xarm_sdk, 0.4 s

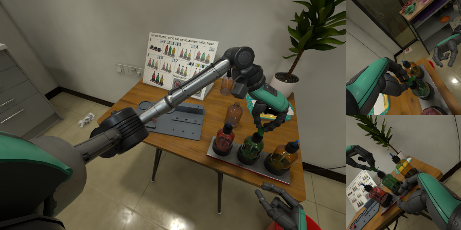R 375 -103 818, 53 84 -14, 84 -54 0, 15, tips 15 32 124, 23 62 125, 6 62 125, -10 40 66, -21 39 60. L 508 -50 944, 0 -7 -100, -7 99 -7, 3, tips 15 -38 124, 24 -56 125, 6 -56 124, -10 -40 66, -21 -39 60. Base. Head 27 39. Camera 127 39 1303, 61 35 -71, 45 -89 -5
right.set_servo_cartesian([375.2, -102.5, 817.7, 179.6, -82.1, 57.9])
right.set_gripper_position(134)
right.move_thumb(14.7, 31.5, 124.2)
right.move_index(23.5, 61.6, 125.2)
right.move_middle(6.2, 61.8, 125.0)
right.move_ring(-9.7, 40.3, 66.0)
right.move_little(-21.4, 39.0, 59.5)
left.set_servo_cartesian([508.0, -49.7, 943.7, -175.9, -0.1, -175.9])
left.set_gripper_position(29)
left.move_thumb(15.0, -37.6, 124.2)
left.move_index(24.3, -55.9, 124.8)
left.move_middle(6.3, -55.8, 124.3)
left.move_ring(-9.7, -40.0, 65.9)
left.move_little(-21.5, -39.0, 59.5)
base.move(0.0, 0.0, 0.0)
head.move(26.9, 38.9)

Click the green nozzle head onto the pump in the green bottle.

right.set_servo_cartesian([375.9, -102.5, 817.6, 179.9, -82.1, 57.6])
right.set_gripper_position(135)
right.move_thumb(14.5, 31.6, 124.2)
right.move_index(23.5, 61.5, 125.5)
right.move_middle(6.1, 61.5, 125.3)
right.move_ring(-9.7, 40.3, 66.1)
right.move_little(-20.7, 38.6, 59.6)
left.set_servo_cartesian([507.5, -48.7, 933.4, -176.3, -0.4, -175.9])
left.set_gripper_position(51)
left.move_thumb(14.2, -36.4, 124.4)
left.move_index(23.4, -55.9, 125.8)
left.move_middle(6.6, -58.8, 127.3)
left.move_ring(-10.0, -40.2, 66.4)
left.move_little(-21.2, -39.0, 60.2)
base.move(0.0, -0.1, 0.0)
